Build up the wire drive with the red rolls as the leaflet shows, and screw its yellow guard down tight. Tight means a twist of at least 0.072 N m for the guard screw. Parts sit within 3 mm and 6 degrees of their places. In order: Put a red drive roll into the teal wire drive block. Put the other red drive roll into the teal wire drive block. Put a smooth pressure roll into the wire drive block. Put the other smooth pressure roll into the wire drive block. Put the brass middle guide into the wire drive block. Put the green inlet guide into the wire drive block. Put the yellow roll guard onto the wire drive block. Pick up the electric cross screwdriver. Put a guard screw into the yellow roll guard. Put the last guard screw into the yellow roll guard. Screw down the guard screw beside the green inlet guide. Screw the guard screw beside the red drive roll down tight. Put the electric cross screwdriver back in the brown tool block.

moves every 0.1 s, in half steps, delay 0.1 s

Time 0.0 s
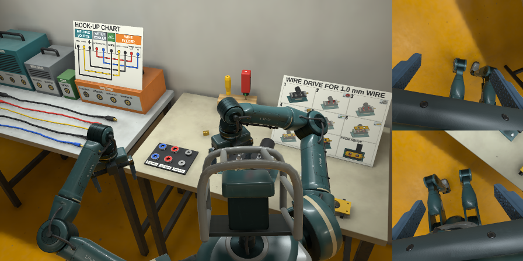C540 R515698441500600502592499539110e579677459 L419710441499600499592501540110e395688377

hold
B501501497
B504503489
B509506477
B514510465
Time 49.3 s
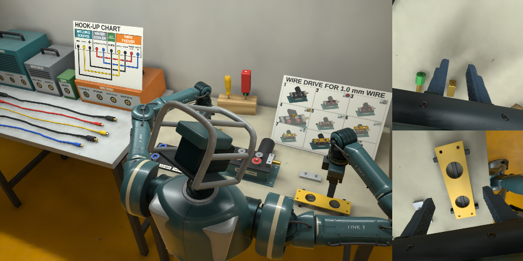C540 R600734444501600498459499409077e621697374 L493754557501600498490502599029e435694509

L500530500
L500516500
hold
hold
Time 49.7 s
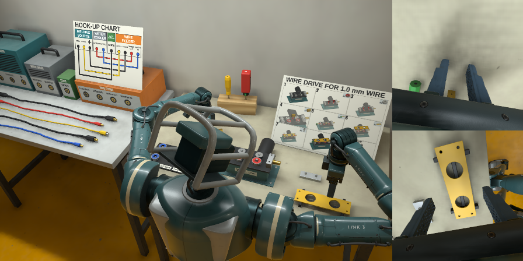C540 R600734444501600498459499409077e621697374 L493759557501600499490501599029e435696509

hold
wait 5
L513500503
L528500506
L546500506
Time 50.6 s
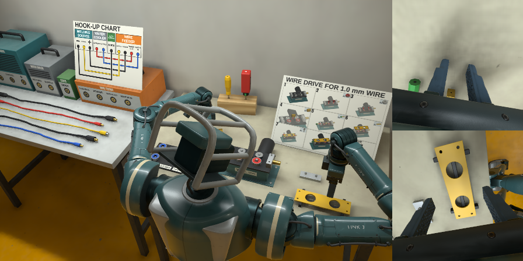C540 R600734444501600498459499409077e621697374 L496759558501600499490502599029e438696509

L555500506
L552500505
L544500505
L532498505
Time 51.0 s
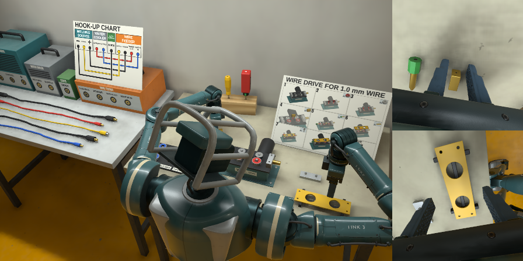C540 R600734444501600498459499409077e621697374 L506758559501600498490502599029e450698509

L521498503
L509500502
hold
hold
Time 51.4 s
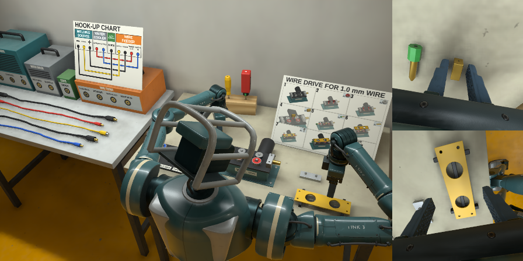C540 R600734444501600498459499409077e621697374 L509758559501600499490501599029e454698508

L500500500
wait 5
L502500500
L502500498500500500479
L502500498
hold
hold
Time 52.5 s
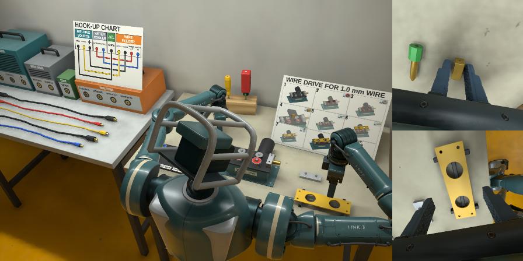C540 R600734444501600498459499409077e621697374 L509758559501600499490501599014e454698508

hold
hold
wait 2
L500480500
L500460498
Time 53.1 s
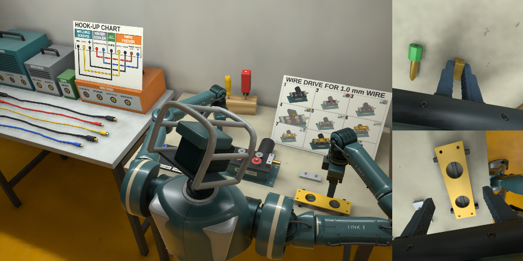C540 R600734444501600498459499409077e621697374 L509757559501600498490502599013e454697508

L503438487502502500500
L508432470500506500500
L513434450500514500500
L518446433500518500500
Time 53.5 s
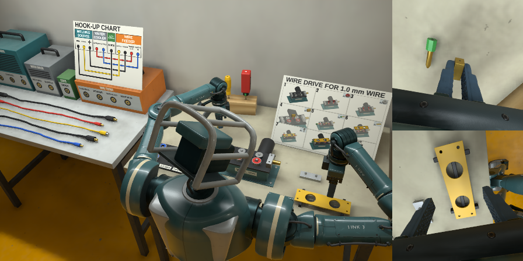C540 R600734444501600498459499409077e621697374 L511744553501600499495501600013e450690508

L520454422500520500500
L519454420498522500500
L523456419498522500500
L527460416498522500500e496468491
